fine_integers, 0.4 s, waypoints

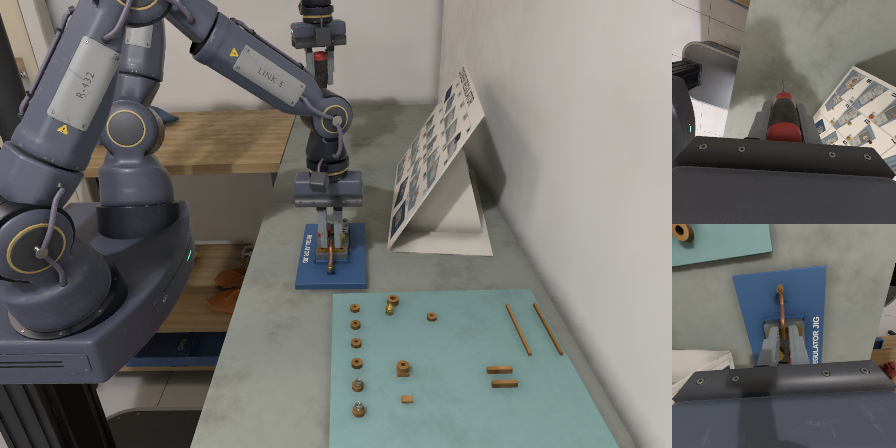R 455 9 907, 0 -2 -100, -100 2 0, 12. L 429 386 1101, 1 0 -100, 96 28 1, 29. Base. Camera 498 -761 1350, -4 88 -47, 100 2 -4
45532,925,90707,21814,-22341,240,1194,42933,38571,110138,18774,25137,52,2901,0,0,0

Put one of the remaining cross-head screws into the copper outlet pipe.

46103,-2866,94056,23532,-20596,261,1894,42904,38562,110184,18775,25138,60,140,-5,3,0
